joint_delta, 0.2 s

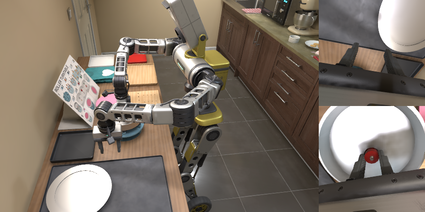R joints 96 10 -104 89 -84 77 -96, 429 12 106, 0 0 -100, -13 -99 0, 30. L joints 106 47 -112 79 -78 82 -69, 522 302 164, 1 0 -100, 99 -15 1, 60. Torso joints 447. Base. Camera 506 1025 921, -21 -77 -60, -96 26 0

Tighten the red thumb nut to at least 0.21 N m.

R505502496503504496754495 L501500500501500500501500 B500500500
